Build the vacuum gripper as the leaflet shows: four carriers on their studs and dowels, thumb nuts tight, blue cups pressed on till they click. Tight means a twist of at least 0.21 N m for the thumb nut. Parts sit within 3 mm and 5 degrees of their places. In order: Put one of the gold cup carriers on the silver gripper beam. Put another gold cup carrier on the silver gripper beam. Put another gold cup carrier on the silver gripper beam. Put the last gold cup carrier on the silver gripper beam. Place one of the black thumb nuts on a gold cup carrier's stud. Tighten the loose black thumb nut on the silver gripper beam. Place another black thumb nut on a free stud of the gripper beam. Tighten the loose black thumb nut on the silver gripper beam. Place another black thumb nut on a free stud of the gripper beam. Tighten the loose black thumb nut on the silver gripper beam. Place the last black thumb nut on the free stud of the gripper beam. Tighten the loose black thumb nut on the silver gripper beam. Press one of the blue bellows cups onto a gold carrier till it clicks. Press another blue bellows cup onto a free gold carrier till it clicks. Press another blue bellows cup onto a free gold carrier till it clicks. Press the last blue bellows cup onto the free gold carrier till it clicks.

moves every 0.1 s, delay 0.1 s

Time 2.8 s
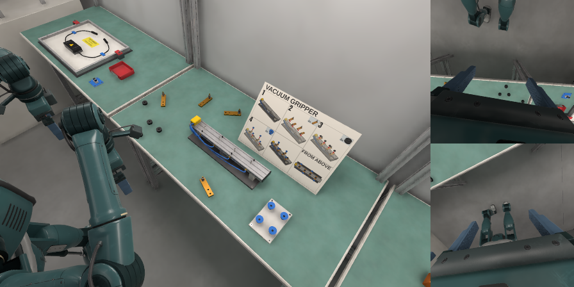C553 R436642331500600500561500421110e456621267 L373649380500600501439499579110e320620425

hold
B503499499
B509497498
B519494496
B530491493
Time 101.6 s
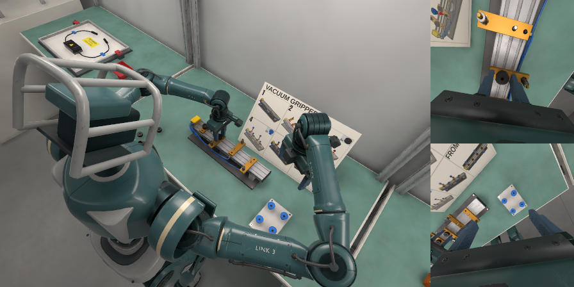C553 R560664346500600500533500406110e559634275 L507710416500600500438500421034e434647435

L500500500500438500500
L500500500500437500500
L500500500500437500500
L500500500500438500500
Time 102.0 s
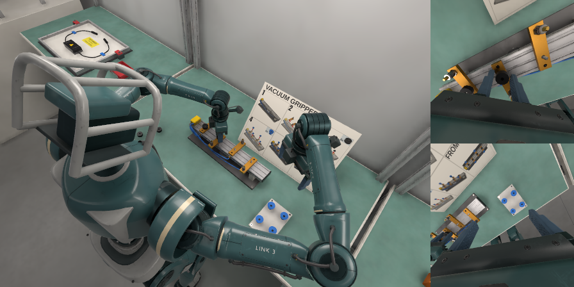C553 R560664346500600500533500406110e559633275 L507710416500600500522500403034e434646435

L500500500500438500500
L500500500499438500500
L500500500499438500500
L500500500500438500500
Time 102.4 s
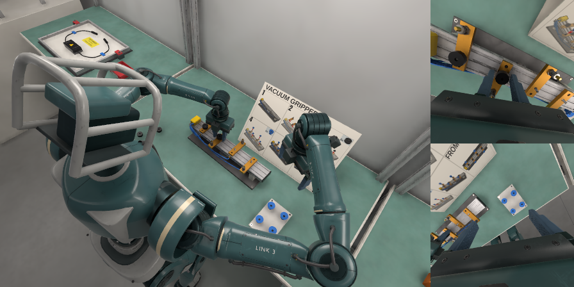C553 R560664346500600500533500406110e558633275 L507710416500600500590500456034e434646435

L500500500500438500500
L501500499500438500500
L500500500500440500500
L500500500500451500500
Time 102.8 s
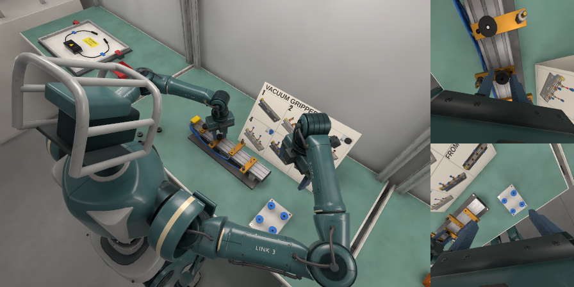C553 R560664346500600500533500406110e558633275 L507710416500600500591500542034e434646435

L500500500500464500466
Re500501500 L500500500499481500500e500496500
hold
hold
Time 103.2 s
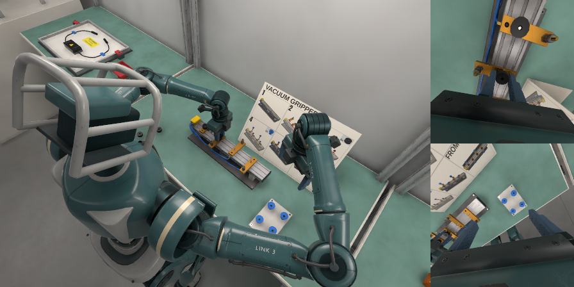C553 R560664346500600500533500406110e559633275 L507710416500600500565500576026e434646435

hold
hold
L500500500500525500500
L500500500501550500500
L500500500501562500500
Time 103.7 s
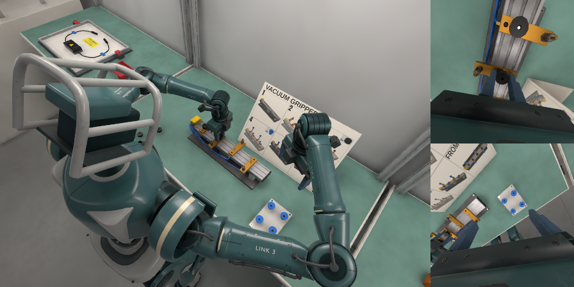C553 R560664346500600500533500406110e559634275 L507710416500600500573500568026e434645435

L500500500501562500500
L500500500500562500500
L500500500500562500500
L500500500500562500500
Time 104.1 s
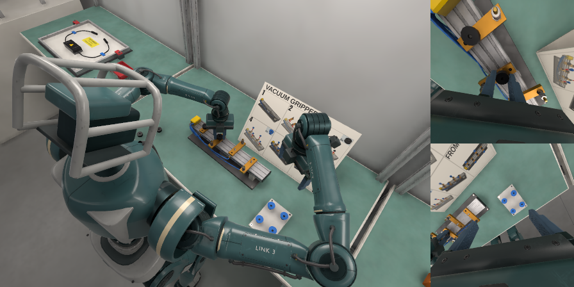C553 R560664346500600500533500406110e559633275 L507710416500600500599500486026e434646435

L500500500501562499500
L501500500500562499500
L501500500500562500500
L500500500500562500500
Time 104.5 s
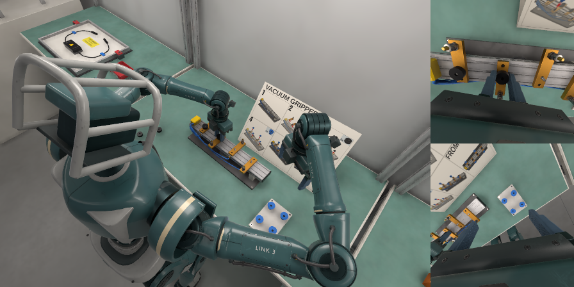C553 R560664346500600500533500406110e559634275 L506710416500600500552500414026e434647435

L500500500500563500500
L500500500501562500500
L500500500501562499500
L500500500501562500500
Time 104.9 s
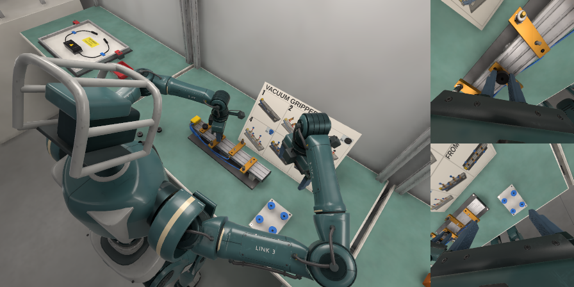C553 R560664346500600500533500406110e559634275 L507710416500600500466500406025e434647435

L500500500501563500500
L500500500501562500500
L500500500500563500500e500498501
L500500500500563500500
